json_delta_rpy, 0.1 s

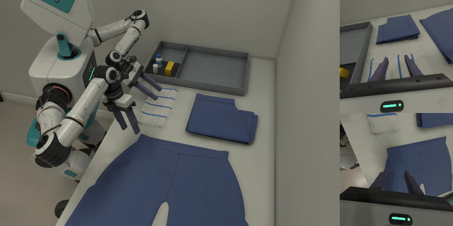R 355 -272 142, 25 -6 -97, 82 -52 25, 59. L 438 27 78, 77 -16 -62, -21 -98 0, 59. Base. Camera 540 -1089 1009, -3 72 -69, 100 4 1

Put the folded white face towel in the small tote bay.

{"left": {"position": {"x": 0.1, "y": -0.1, "z": -3.2}, "rotation": {"roll": -0.6, "pitch": 0.0, "yaw": -0.4}}}
